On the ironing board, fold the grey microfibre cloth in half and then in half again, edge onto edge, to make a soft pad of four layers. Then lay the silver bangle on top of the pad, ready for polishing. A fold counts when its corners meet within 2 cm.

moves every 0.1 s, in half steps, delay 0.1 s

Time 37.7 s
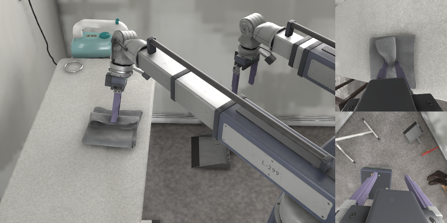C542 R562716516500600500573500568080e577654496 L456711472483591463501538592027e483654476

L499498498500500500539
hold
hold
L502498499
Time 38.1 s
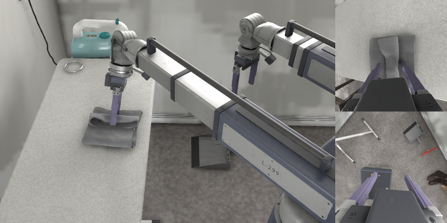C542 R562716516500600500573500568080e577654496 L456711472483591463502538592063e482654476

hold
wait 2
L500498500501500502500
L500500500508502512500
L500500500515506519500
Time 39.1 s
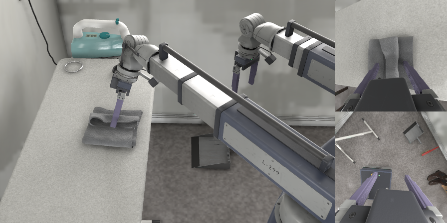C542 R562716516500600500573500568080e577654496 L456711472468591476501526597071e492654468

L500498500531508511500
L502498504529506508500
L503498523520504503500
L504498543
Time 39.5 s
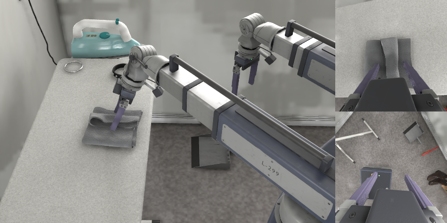C542 R562716516500600500573500568080e577654496 L456711472460592497504505600071e497654455

L506500555
L509500556
L509498556
L507496553501500502500
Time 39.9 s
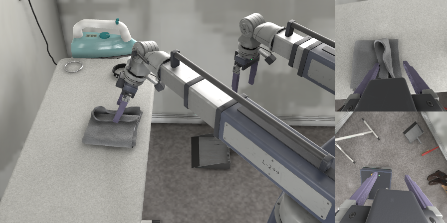C542 R562716516500600500573500568080e577654496 L457711483460592500505502600071e498654463

L504486534506500515500
L501470515512502528500
R502498499 L502458508514504536500
L498452514514504536500
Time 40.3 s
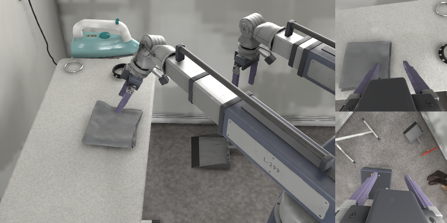C542 R562716516500600500573500568080e577654496 L458708490451587504505499600071e503654467

L481456532516504530500
L460462552516506523500
L437476569515508512500
L424490575511508503500
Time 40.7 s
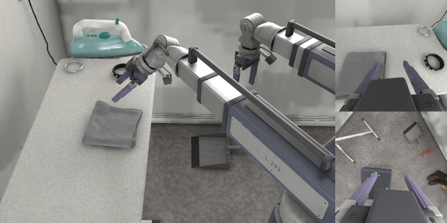C542 R562716516500600500573500568080e577654496 L454700497434574514510489599071e509654467

L417496579509506500500
L416498582508506498500
L420498580508506498500
L419498578506508499500
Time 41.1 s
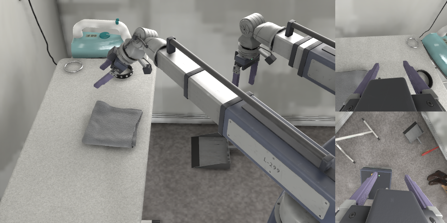C542 R562716516500600500573500568080e577654496 L438699513434572523514482597071e494654479

L419498578505508497500
L419502578506506495500
L423516574503506485500
L429528568501508477500
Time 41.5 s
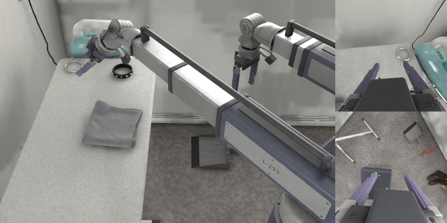C542 R562716516500600500573500568080e577654496 L421699530438573529518478596071e475654492

L446532553502508470500
L464528535507508469500
L484514517505506479500
L496504502503504492500
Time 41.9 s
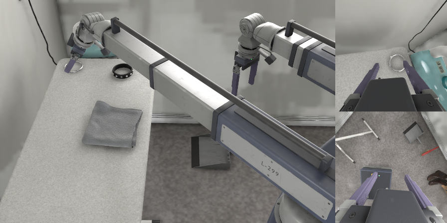C542 R562716516500600500573500568080e577654496 L409706542455583533519472594071e454654502

L504498498
hold
hold
hold
R502502499 L502502499
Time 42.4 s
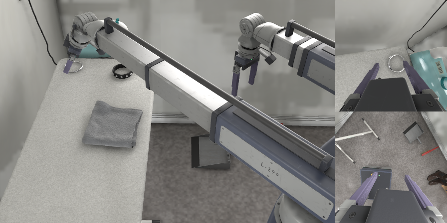C542 R562716516500600500573500568080e577654496 L409706542458584535519471594071e452654502

R502512499e500514500 L502512499e501514502
R500522500e500524500 L500520500e500524500
R500522500e500524500 L500520500e500524500
hold
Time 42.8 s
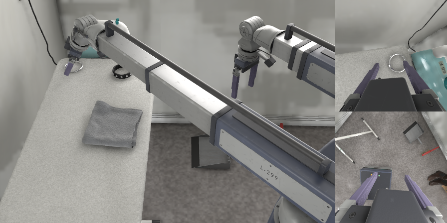C542 R562720516500600500573500568080e577656496 L409710542458584535519471594071e452656502

L502500499
hold
hold
L500500500499500498460
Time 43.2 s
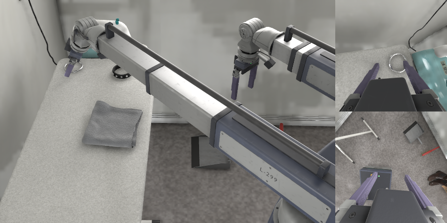C542 R562721516500600500573500568080e577658496 L409711543458584535519471594071e452658502

L498510501494500492460
L496518500488500486460
L496522500486500482500
L498520501485500483461
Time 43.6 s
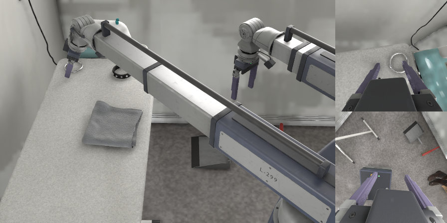C542 R562721516500600500573500568080e577658496 L408713543464588530517475595061e448658505

L500512500489500488500
hold
hold
hold
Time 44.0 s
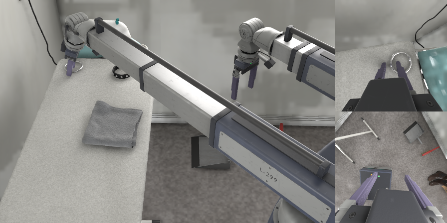C542 R562721516500600500573500568080e577658496 L408716543470592524516480597026e443658509

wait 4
L502498499
hold
hold
L502498499500500500474
hold
hold
hold
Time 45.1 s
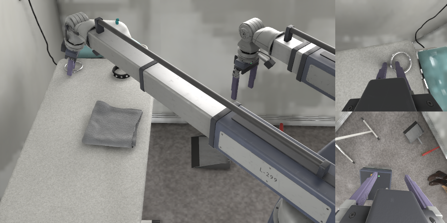C542 R562721516500600500573500568080e577658496 L408716543471592524516480597019e443658509

hold
hold
L498500501
hold
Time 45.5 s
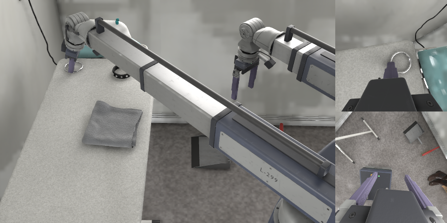C542 R562720516500600500573500568080e577658496 L408716543471592524516479597000e444658509

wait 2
L498490501507498510526
L498480501511502517500
L496482502505514518500
L492490502493524513500
L488498504488530511500
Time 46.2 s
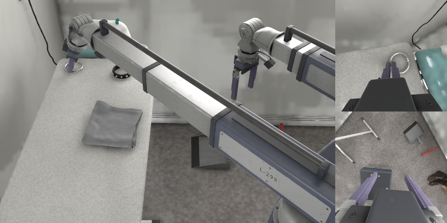C542 R562721516500600500573500568080e577658496 L408713543464588529521477595009e447658506

L488500502485532510500
L489498501485532510500
L490498503485530510500
L490498503485532510500
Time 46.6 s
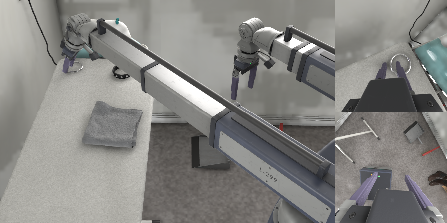C542 R562721516500600500573500568080e577658496 L405714544464589529543489590026e445658507

L490498503487530509500
L494498501492518506500
hold
hold
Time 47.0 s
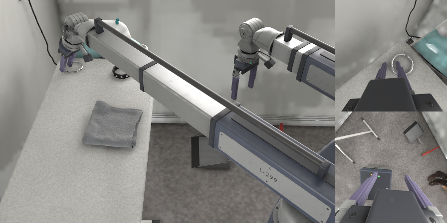C542 R562721516500600500573500568080e577658496 L403714545464589528560500580026e443658509

L501498497500500500500
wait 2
L502498499
R501502497 L502500499
R501504497 L502502499
R500506500 L500504500
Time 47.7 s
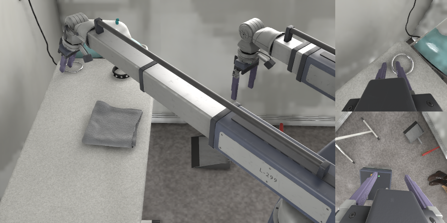C542 R562721516500600500573500568080e577658496 L403714544464589527560500580026e443658509

R500504500 L500504500
R502506499 L502506499
R502508499 L502506499
R502508499 L502506499
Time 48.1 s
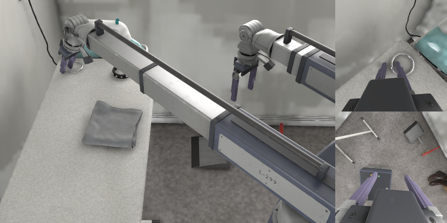C542 R562723516500600500573500568080e577659496 L404716544464589527560500580026e443659509

R500506500 L500506500
R499506498 L499506498
R499506498 L501504497
R500496500e500498500 L500498500e500498500
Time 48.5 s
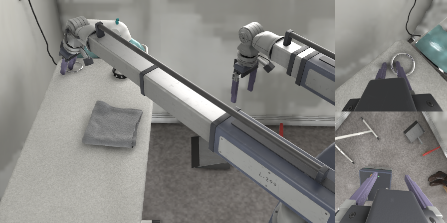C542 R562724516500600500573500568080e577661496 L404717545463589528560500580026e443661509

hold
hold
R502498499
hold
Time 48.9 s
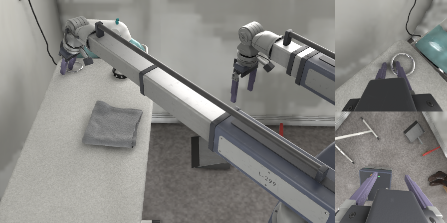C542 R562724516500600500573500568080e577661496 L403717545463589527560500580026e443661509

L501498497500500500474
hold
hold
hold
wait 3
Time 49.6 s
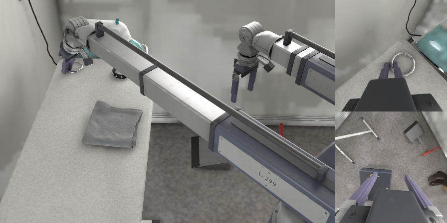C542 R562724516500600500573500568080e577661496 L403717544464589527560500580009e443661509

hold
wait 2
R500494500 L500492500
R500480500e500482500 L500480500e500482500
R502464499e500466500 L502462499e500466500
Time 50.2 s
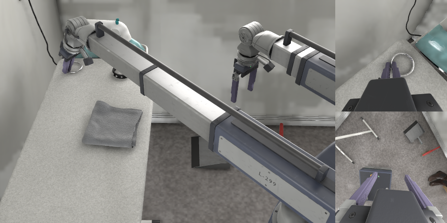C542 R562724516500600500573500568080e577661496 L403717544464589527560500580006e443661509

R501448497e500456500 L502446499e504456498
R501440497e500454500 L502440499e507454496
R500440500e500454500 L502440499e504454495
R500444500e500454500 L502446499e502454499
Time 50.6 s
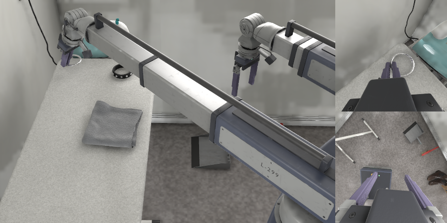C542 R562715516500600500573500568080e577652496 L403708545463589528560500580006e444652508

R502456499e500458500 L500458500e495458503
R501474497e500476500 L500476500e495476503
hold
R500500500
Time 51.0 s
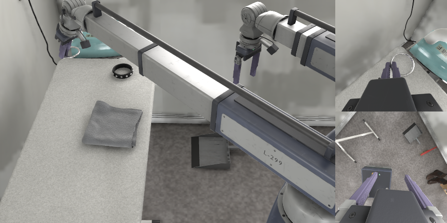C542 R562707516500600500573500568080e577644496 L403700545464589527560500580006e443644509

hold
hold
L514496475
L529496451
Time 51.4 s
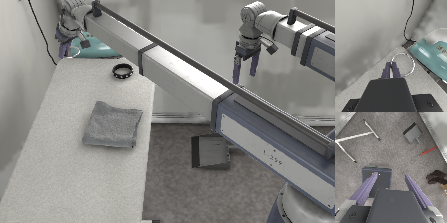C542 R562707516500600500573500568080e577645496 L404700544464589527560500580006e443645509

L540496434
L543496431
L547498426
L550498422
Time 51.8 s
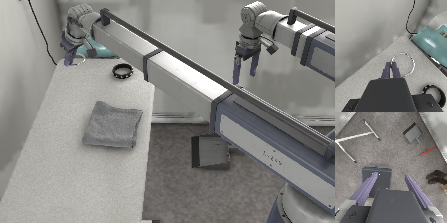C542 R562707516500600500573500568080e577645496 L411700531463589528560500580006e450645497

L552498417
L552498414
L553498412
L553498412
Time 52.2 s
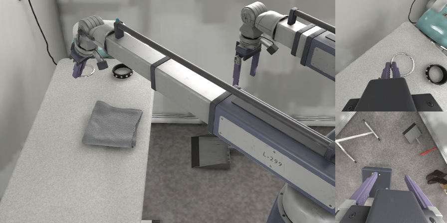C542 R562707516500600500573500568080e577645496 L422700514463589528560500580006e461645481

L555498411
L556498412
L553498412
L552498414
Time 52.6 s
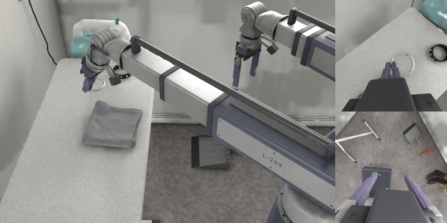C542 R562707516500600500573500568080e577645496 L433700495463589528560500580006e473645463

L552498417
L551498420
L546498424
L543500431
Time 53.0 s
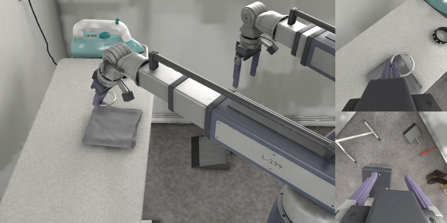C542 R562707516500600500573500568080e577645496 L444700478463589528560500580006e484645446

L539500437
L534498444
L520498465
hold
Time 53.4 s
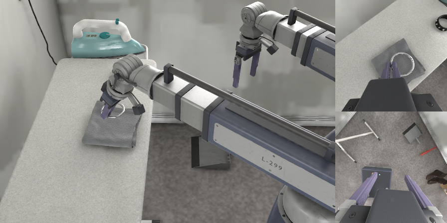C542 R562707516500600500573500568080e577645496 L451700465463589528560500580006e493645433

hold
hold
hold
hold
R502504499 L502502499
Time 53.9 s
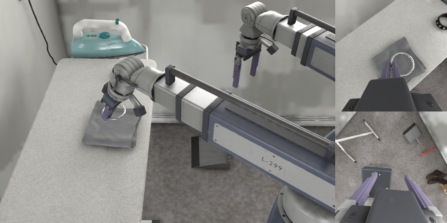C542 R562707516500600500573500568080e577645496 L451700465463589527560500580006e494645432

R500516500e500518500 L502516499e500518500
R500534500e500534500 L500534500e498534501
R500546500e500544500 L500546500e498544501
R500546500e500548500 L500546500e500548500
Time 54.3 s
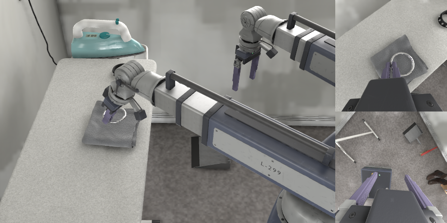C542 R562712516500600500573500568080e577648496 L452705465464589527560500580006e494648432

R500536500e500538500 L500536500e500538500
R502520499e500522500 L500520500e500522500
hold
hold
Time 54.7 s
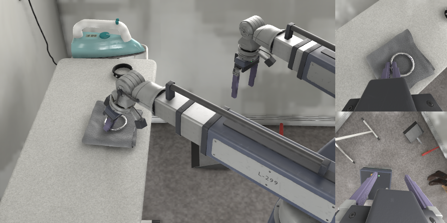C542 R562719516500600500573500568080e577656496 L451712465464589527560500580006e494656432

hold
hold
L500498500500500500516
hold
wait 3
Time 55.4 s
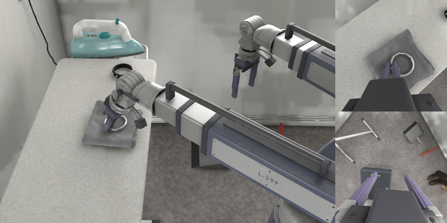C542 R562718516500600500573500568080e578656496 L451712465464589527560500580011e494656432

hold
hold
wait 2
R500496500 L502496499
R500488500e500490500 L502488499e500490500
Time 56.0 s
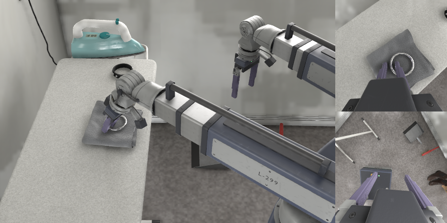C542 R562718516500600500573500568080e578656496 L451712465464589527560500580022e494656432

R500474500e500476500 L500474500e500476500
R500458500e500462500 L500458500e502462499
R500446500e500454500 L500444500e505454497
R500438500e500452500 L502438499e508452494
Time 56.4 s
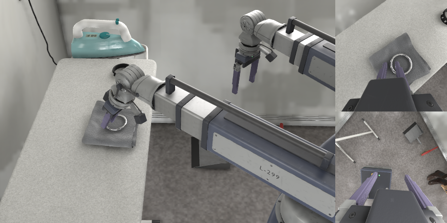C542 R562713516500600500573500568080e577651496 L451706465463589528560500580022e494651432

R500440500e500454500 L502442499e505454497
R500438500e500454500 L500442500e504454498
R500440500e500454500 L500444500e500454500
R502440499e500454500 L500444500e502454499
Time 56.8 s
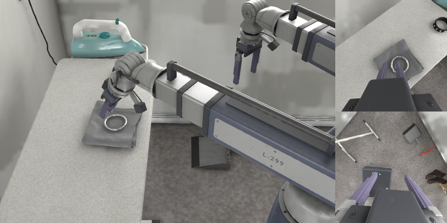C542 R562703516500600500573500568080e577641496 L452695465462588528560500580022e495641431

R501440497e500454500 L500444500e502454499
R500446500e500454500 L500448500e498454501
R500458500e500460500 L500462500e494460505
R500476500e500478500 L500478500e495478503
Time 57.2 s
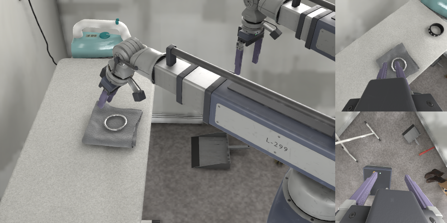C542 R562693516500600500573500568080e577631496 L452685465463589528560500580022e494631431

hold
hold
hold
hold
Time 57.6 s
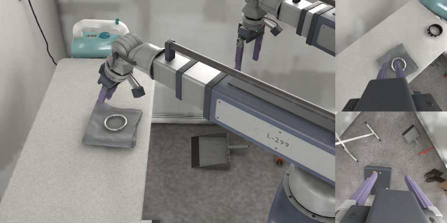C542 R562691516500600500573500568080e577628496 L451684465464589527560500580022e494628432

hold
hold
hold
hold
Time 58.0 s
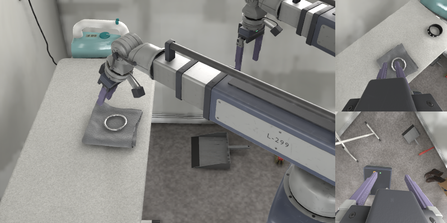C542 R562691516500600500573500568080e577628496 L451684465463589528560500580022e494628432

hold
hold
hold
hold
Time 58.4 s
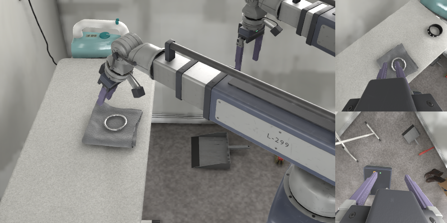C542 R562691516500600500573500568080e577628496 L451684465463589528560500580022e494628432

done
